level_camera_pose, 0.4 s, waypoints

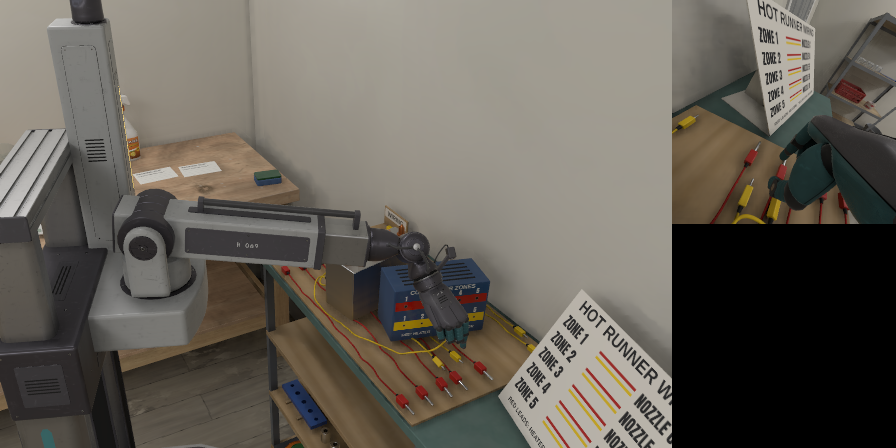R 282 936 1181, 23 97 12, 44 0 -90, 10, tips 15 27 122, 15 68 123, 7 36 87, -9 31 78, -18 32 70. Base. Camera 1884, 1 48 88, 100 -1 0
R570734545523597512544500410010t500500500i500500500m500500500r500500500l500500500 B500500500

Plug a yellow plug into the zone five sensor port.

R570735545523597505516501401011t501500500l500500501
